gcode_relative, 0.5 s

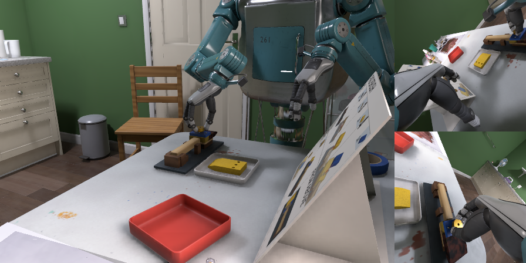R 493 -46 817, 0 0 -100, 84 -55 0, 19, tips 16 31 123, 21 65 125, 4 66 125. L 388 232 891, 0 0 -100, -100 0 0, 96, tips 15 12 123, 21 -106 124, 4 -106 125. Base. Camera 1188 586 1098, -70 -65 -30, -68 73 -2

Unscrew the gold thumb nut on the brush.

T1 G91 G1 X-0.8 Y-2.0 Z0.2 A-0.1 B0.2 C31.0 S4.0
T1 M100 (thumb) -0.4 2.1 -0.6
T1 M100 (index) -0.6 -2.1 -0.3
T1 M100 (middle) 0.9 -1.2 0.1
